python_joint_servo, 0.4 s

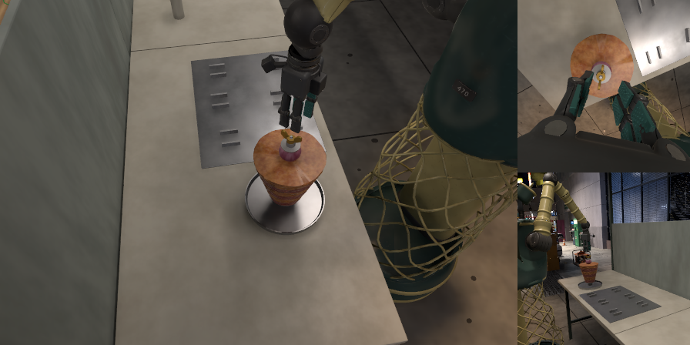R joints 161 -12 4 125 17 -36 57, 583 -135 373, 0 0 -100, -89 -45 0, 45. Torso joints 714. Base. Camera 939 328 966, -28 -50 -82, -87 49 0
arm.servo_j([2.812, -0.212, 0.066, 2.180, 0.304, -0.631, 0.988])
arm.gripper.move(0.045)
torso.move(0.714)
base.move(0.000, 0.000, 0.000)

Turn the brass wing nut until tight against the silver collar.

arm.servo_j([2.915, -0.183, 0.102, 2.188, 0.232, -0.720, 1.067])
